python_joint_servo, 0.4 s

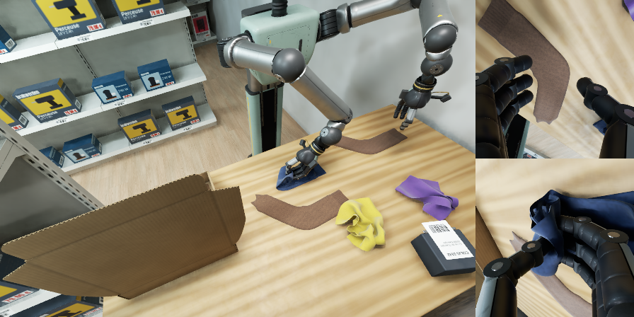R joints 103 -10 -142 81 -78 26 91, 500 -166 44, -12 -61 -79, 17 77 -62, 6, tips 0 -11 143, 23 10 145, 0 13 147, -23 10 145. L joints 120 45 -124 98 -75 19 -86, 550 311 181, 0 0 -100, 71 -71 0, 50, tips 0 35 145, 23 -33 147, 0 -33 146, -23 -33 147. Torso joints 735. Base. Camera 983 -494 805, -65 15 -74, 35 93 -12
right.servo_j([1.802, -0.183, -2.483, 1.407, -1.362, 0.446, 1.582])
right.gripper.move(0.006)
right.move_thumb(0.000, -0.011, 0.143)
right.move_index(0.023, 0.010, 0.145)
right.move_middle(0.000, 0.013, 0.147)
right.move_ring(-0.023, 0.010, 0.145)
left.servo_j([2.093, 0.786, -2.162, 1.703, -1.317, 0.327, -1.505])
left.gripper.move(0.050)
left.move_thumb(0.000, 0.035, 0.145)
left.move_index(0.023, -0.033, 0.147)
left.move_middle(0.000, -0.033, 0.146)
left.move_ring(-0.023, -0.033, 0.147)
torso.move(0.735)
base.move(0.000, 0.000, 0.000)

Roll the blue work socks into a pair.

right.servo_j([1.839, -0.078, -2.407, 1.507, -1.273, 0.373, 1.623])
right.gripper.move(0.020)
right.move_thumb(0.000, -0.020, 0.145)
right.move_index(0.023, 0.018, 0.147)
right.move_middle(0.000, 0.018, 0.147)
right.move_ring(-0.023, 0.018, 0.147)
